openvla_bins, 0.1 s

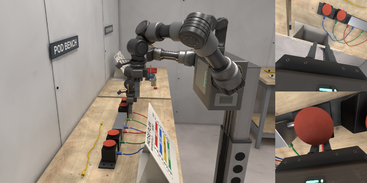R -51 142 1664, -1 95 32, 9 -32 94, 13. L -1 6 1073, 0 94 33, 1 -33 94, 28. Base. Camera 733, 0 -94 -33

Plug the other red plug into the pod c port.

128 128 128 128 128 128 63 128 128 128 128 128 128 66 128 128 128
